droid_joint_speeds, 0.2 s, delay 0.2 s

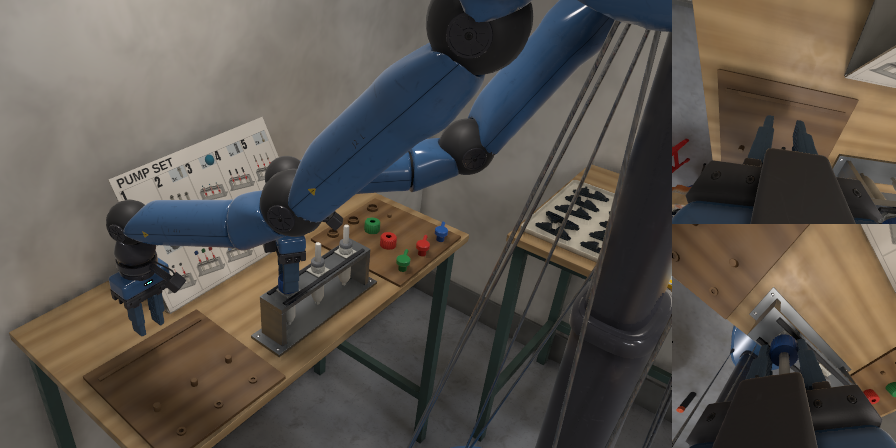R joints -48 28 60 0 -88 -8, 431 167 934, 0 0 -100, 83 -56 0, 38. L joints 20 32 44 0 -76 -20, 573 394 888, 0 0 -100, 0 -100 0, 30. Torso joints 845. Base. Camera -261 859 1710, 53 -64 -55, -76 -65 2

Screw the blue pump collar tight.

[0.01, -0.01, 0.01, 0.03, 0.00, 1.48, 0.64, 0.00, 0.00, 0.00, 0.00, 0.00, 0.00, 0.69, 0.000, 0.000, 0.000, 0.00]
